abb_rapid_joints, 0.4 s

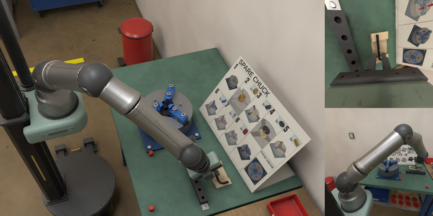R joints 63 51 18 82 18 31 -158, 528 -477 43, 50 -1 -87, 87 0 50, 16. Torso joints 540. Base. Camera 156 -967 1140, 21 59 -78, 95 -31 1
MoveAbsJ [63.3,51.0,18.5,82.4,18.3,30.8,-157.8], vmax, fine, tool0;
g_MoveTo 16.4;
Set_torso [540.2];
Set_base [0.0,0.0,0.0];

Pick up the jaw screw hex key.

MoveAbsJ [62.6,52.0,18.2,81.7,18.3,30.3,-157.5], vmax, fine, tool0;
